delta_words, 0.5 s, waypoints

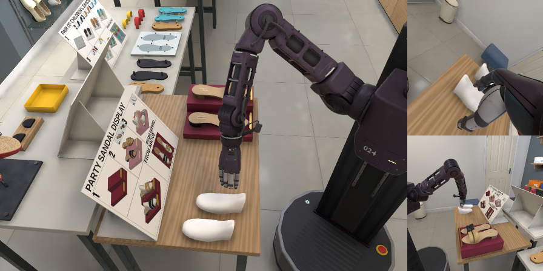R 60 807 569, 3 99 15, -11 15 -98, 65, tips 13 1 104, 17 80 107, 4 78 105, -11 80 102, -23 80 90. Base. Camera 916, -3 74 67, 100 5 0

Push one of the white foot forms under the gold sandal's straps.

R right 12 down 6 near 56 tipaway 1 tipright 1 close 5t500508501i500503499m500497500r500501500l500500500 B500500500
